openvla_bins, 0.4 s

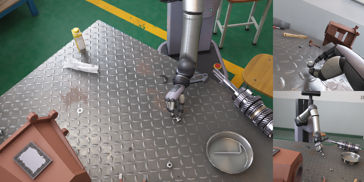R 150 92 1040, 10 98 18, -75 20 -64, 10, tips 13 24 104, 13 55 105, 6 38 53, -9 36 47. Camera 930, -8 -59 -80

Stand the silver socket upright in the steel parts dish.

130 128 126 134 86 123 0 128 128 128 128 128 128 128 128 128 128 128 128
